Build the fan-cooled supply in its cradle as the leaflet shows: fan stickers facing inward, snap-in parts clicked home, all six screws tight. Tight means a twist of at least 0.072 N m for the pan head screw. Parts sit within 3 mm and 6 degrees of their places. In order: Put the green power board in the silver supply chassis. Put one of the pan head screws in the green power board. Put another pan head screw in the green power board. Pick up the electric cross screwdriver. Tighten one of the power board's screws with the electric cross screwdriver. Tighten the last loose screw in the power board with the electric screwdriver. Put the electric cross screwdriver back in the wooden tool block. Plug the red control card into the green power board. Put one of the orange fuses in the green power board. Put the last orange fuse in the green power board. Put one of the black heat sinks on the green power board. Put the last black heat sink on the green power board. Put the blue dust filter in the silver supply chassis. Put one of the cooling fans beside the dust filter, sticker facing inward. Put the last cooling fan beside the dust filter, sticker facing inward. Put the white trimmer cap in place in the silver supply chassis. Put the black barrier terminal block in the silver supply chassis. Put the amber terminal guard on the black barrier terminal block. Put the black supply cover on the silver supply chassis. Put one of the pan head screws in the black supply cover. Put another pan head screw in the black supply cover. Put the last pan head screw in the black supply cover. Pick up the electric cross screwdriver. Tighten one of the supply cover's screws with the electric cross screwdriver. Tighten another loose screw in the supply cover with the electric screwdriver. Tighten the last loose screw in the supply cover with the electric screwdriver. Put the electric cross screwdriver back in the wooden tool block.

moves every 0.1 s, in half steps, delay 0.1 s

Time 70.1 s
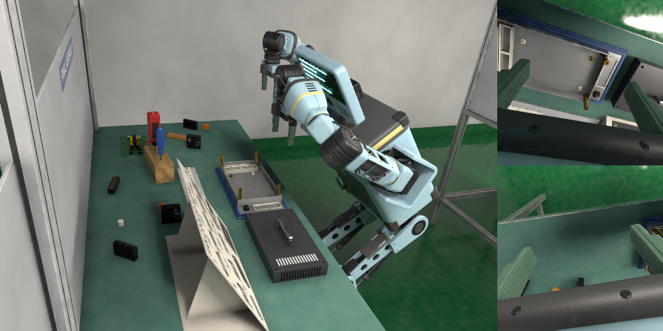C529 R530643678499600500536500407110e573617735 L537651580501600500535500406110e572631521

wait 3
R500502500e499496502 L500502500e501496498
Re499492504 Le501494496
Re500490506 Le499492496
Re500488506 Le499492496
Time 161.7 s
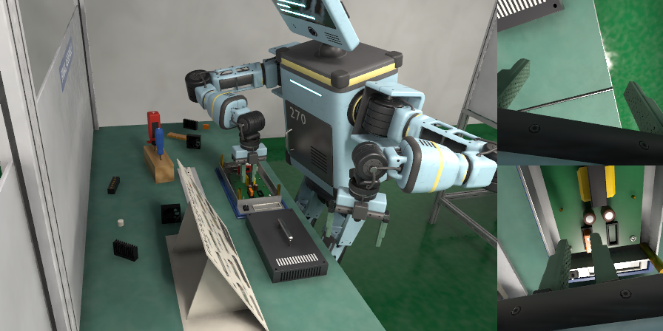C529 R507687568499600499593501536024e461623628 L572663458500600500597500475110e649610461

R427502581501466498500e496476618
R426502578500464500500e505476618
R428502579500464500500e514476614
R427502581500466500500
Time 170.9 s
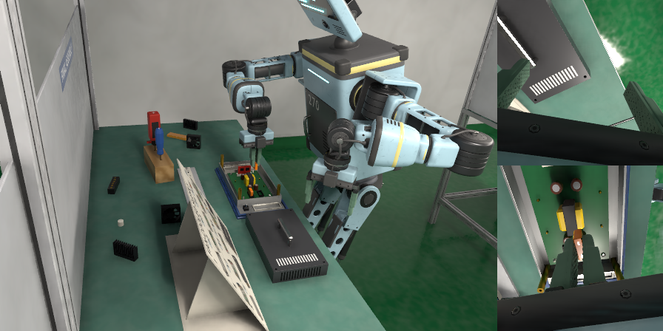C529 R516679578500600500593500537008e494619652 L563664493500600500589500455110e639610480

R519556449498512501500
R509556477
R502534494500502500500
hold
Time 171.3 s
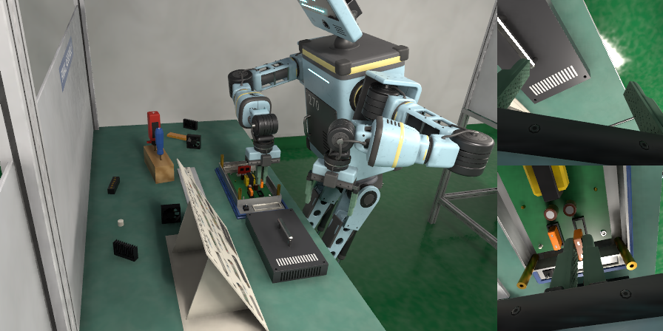C529 R520690566500600500596500529008e500625641 L563664493500600500589500455110e639610480

hold
hold
R501512502499500502500
R501522502
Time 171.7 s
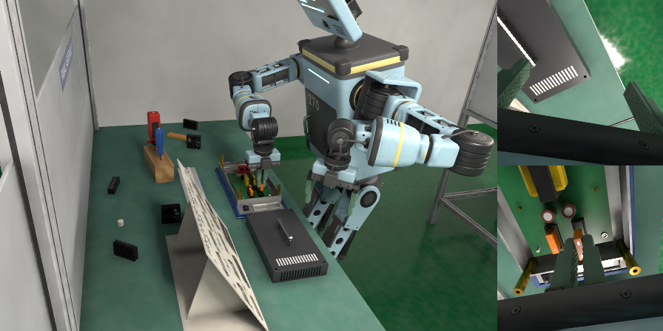C529 R520692566499600500596501528008e500626640 L563664493500600500589500455110e639610480

R502518501
hold
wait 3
R498502499
R498506499
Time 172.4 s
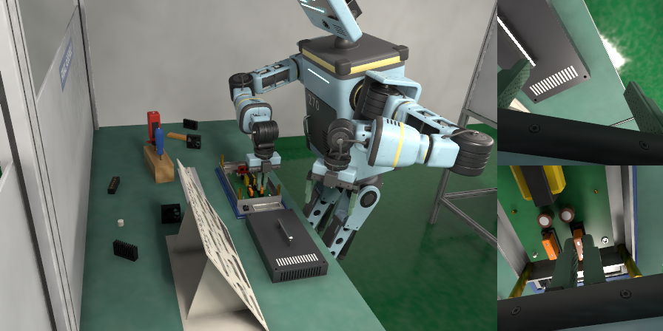C529 R521694566499600500596501528008e501627640 L563664493500600500589500455110e639610480

R500508500
R500508500
R501510498
R501512498
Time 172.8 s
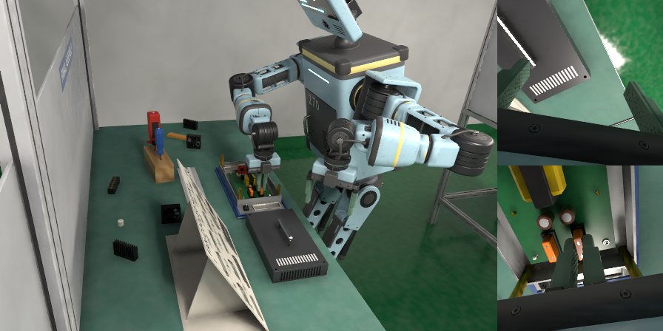C529 R520696566499600500596501528008e501628640 L563664493500600500589500455110e639610480

R501514498
R501516498
R501516498
R501514498
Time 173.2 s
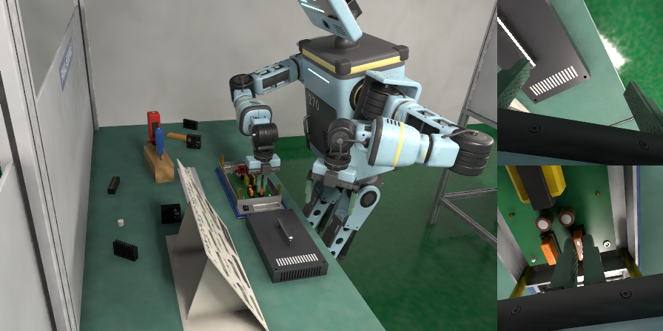C529 R520697566499600500596501528008e501629640 L563664493500600500589500455110e639610480

hold
hold
R501506498500500500515
R501502498500500500507
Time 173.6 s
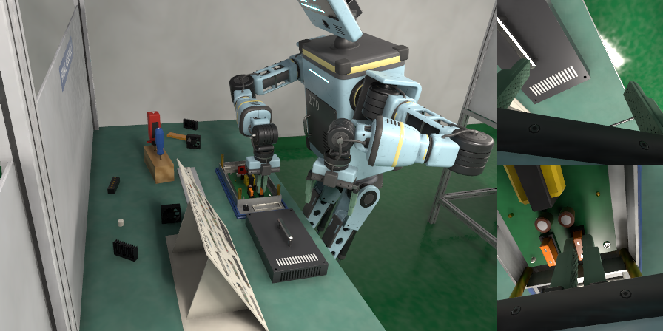C529 R521698566499600500596501529016e501629640 L563664493500600500589500455110e639610480

R499496498
hold
R499498502
hold
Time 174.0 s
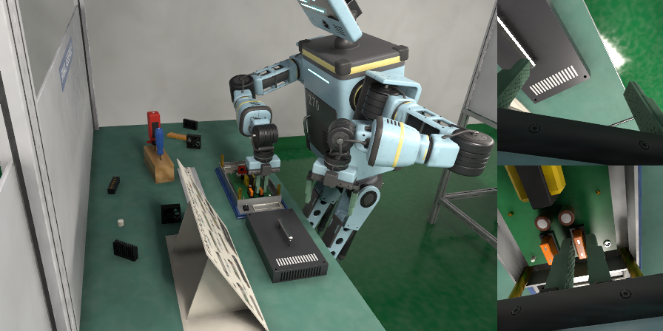C529 R520697566499600500596501528015e501629640 L563663493500600500589500455110e639610480

hold
hold
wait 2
R500474500
R500452500e491470502
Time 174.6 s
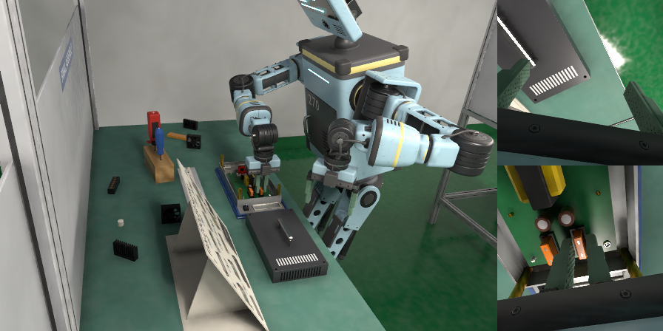C529 R520695566499600500596501528015e501628640 L563664493500600500589500455110e639610480

R500462500e494474500
hold
hold
hold
R494480515500496500519
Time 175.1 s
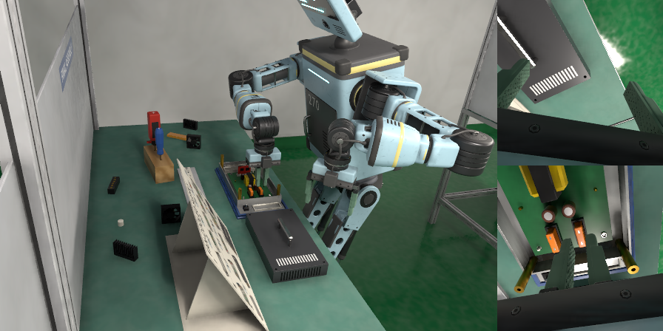C529 R520690566499600500596501528015e500625640 L563664493500600500589500455110e639610480

R484460533500494500500
R468460560500490500500
R458476582500486500500
R452488594501484498500e468482597
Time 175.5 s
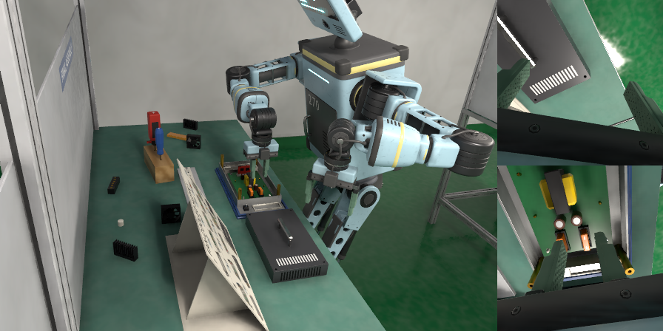C529 R516684576499600500594501534034e494620653 L563664493500600500589500455110e639610480

R451496596501484498500
R452500594500486500500
R451502596500486500500
R450502596500484500500
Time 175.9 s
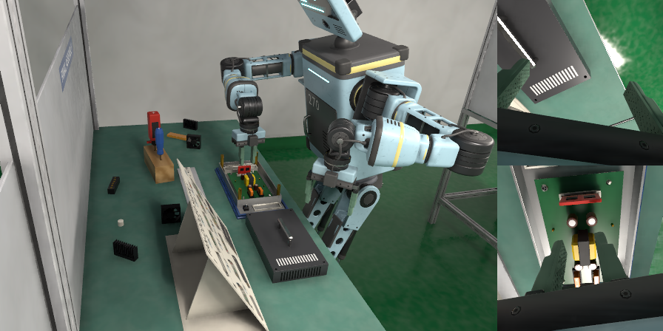C529 R505683596499600499590501545034e490618675 L563664493500600500589500455110e640610480

R450504594500484500500e501488598
R451504596502484501500e508486596
R451504596502484499500e515490594
R450504594500484500500e521490593
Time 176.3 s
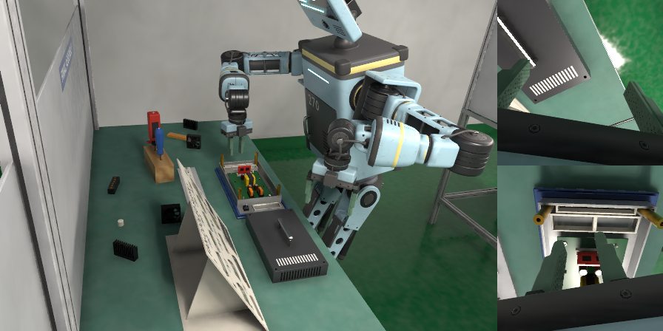C529 R494683617499600500583501555034e492616696 L563664493500600500589500455110e640610480

R452506594500484500500e526492589
R451504596500486500500e531492586
R450502596500486500500e534492578
R450504594500484500500e535494573
